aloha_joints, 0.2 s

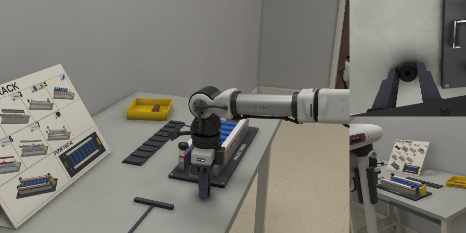R joints -73 104 93 105 77 83 -13, 702 173 837, 0 0 -100, -30 -95 0, 29. Torso joints 530. Base. Camera 812 1077 1354, -4 -94 -34, -100 4 -1
[-1.276, 1.814, 1.631, 1.825, 1.347, 1.454, -0.227, 0.26, 0.530, 0.000, 0.000, 0.000]

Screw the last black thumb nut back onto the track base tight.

[-1.276, 1.815, 1.630, 1.825, 1.347, 1.454, -0.227, 0.00, 0.530, 0.000, 0.000, 0.000]
